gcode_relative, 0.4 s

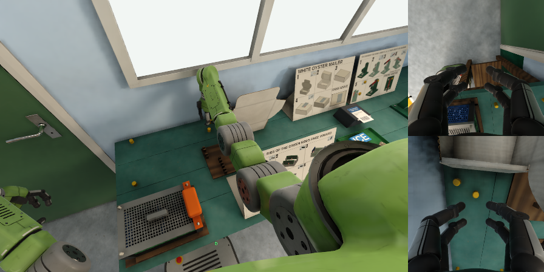R 655 -243 910, -1 1 -100, -100 -10 1, 37, tips 19 -27 146, 18 26 147, -18 27 146, -18 -27 147. L 406 454 966, 0 0 -100, 98 -19 0, 34, tips 19 25 147, 18 -25 147, -18 -25 147, -18 25 147. Base. Head -20 53. Camera 104 -24 1559, 56 -20 -80, -34 -94 0

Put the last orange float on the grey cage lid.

T1 G91 G1 X-0.5 Y0.6 Z-41.8 A0.0 B0.0 C0.0 S37.1
T2 G91 G1 X0.0 Y0.0 Z0.0 A0.0 B0.0 C0.0 S34.4
